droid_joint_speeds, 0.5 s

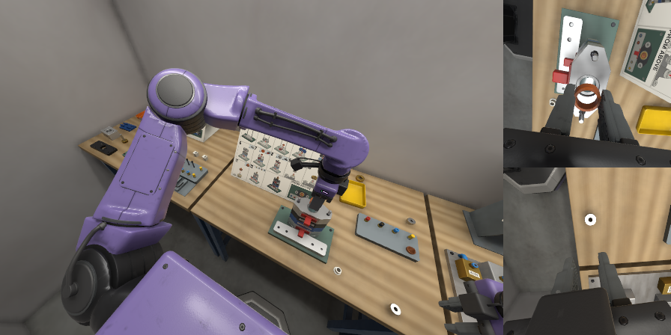R joints 150 99 38 138 -45 -126 -9, 337 -335 170, 0 0 -100, 99 11 0, 30. L joints 125 14 63 97 -31 -86 4, 451 -1 209, -1 1 -100, 100 1 -1, 32. Torso joints 785. Base. Camera 120 37 650, 59 33 -73, 49 -87 0

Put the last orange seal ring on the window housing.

[0.00, 0.01, 0.00, 0.00, 0.00, -0.01, 0.00, 0.68, -0.03, -0.02, -0.01, -0.02, -0.02, 0.02, -0.02, 0.78, 0.000, 0.000, 0.000, 0.000]
